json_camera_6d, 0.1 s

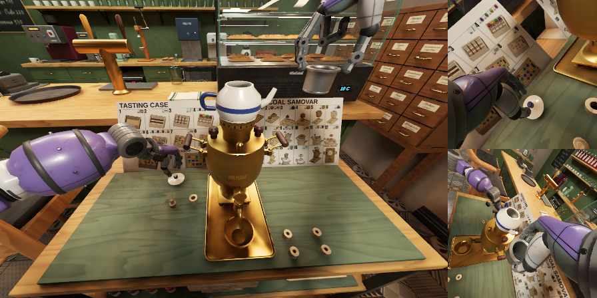R 189 -159 280, 0 80 60, -82 -34 46, 56, tips 15 12 124, 24 82 125, 6 83 125, -10 42 56. L -191 78 564, 0 80 60, -34 57 -75, 31, tips 15 -24 124, 23 -70 125, 6 -69 125, -10 -40 66. Base. Head -8 37. Camera 478, 0 -80 -60
{"right": {"position": [0.189, -0.159, 0.280], "rotation": [-0.570, 0.494, -0.656, -0.822, -0.342, 0.456], "gripper": 0.056, "thumb": [0.015, 0.012, 0.124], "index": [0.024, 0.082, 0.125], "middle": [0.006, 0.083, 0.125], "ring": [-0.010, 0.042, 0.056]}, "left": {"position": [-0.191, 0.078, 0.564], "rotation": [0.942, 0.206, -0.266, -0.336, 0.566, -0.752], "gripper": 0.031, "thumb": [0.015, -0.024, 0.124], "index": [0.023, -0.070, 0.125], "middle": [0.006, -0.069, 0.125], "ring": [-0.010, -0.040, 0.066]}, "base": [0.000, 0.000, 0.000], "head": [-0.139, 0.647]}

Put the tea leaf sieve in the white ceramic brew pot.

{"right": {"position": [0.135, -0.183, 0.273], "rotation": [-0.570, 0.496, -0.655, -0.822, -0.344, 0.454], "gripper": 0.041, "thumb": [0.016, 0.024, 0.123], "index": [0.024, 0.075, 0.124], "middle": [0.006, 0.077, 0.124], "ring": [-0.010, 0.042, 0.057]}, "left": {"position": [-0.192, 0.078, 0.564], "rotation": [0.942, 0.205, -0.267, -0.337, 0.566, -0.752], "gripper": 0.031, "thumb": [0.015, -0.024, 0.124], "index": [0.023, -0.070, 0.125], "middle": [0.006, -0.070, 0.125], "ring": [-0.010, -0.040, 0.065]}, "base": [0.000, 0.000, 0.000], "head": [-0.139, 0.647]}
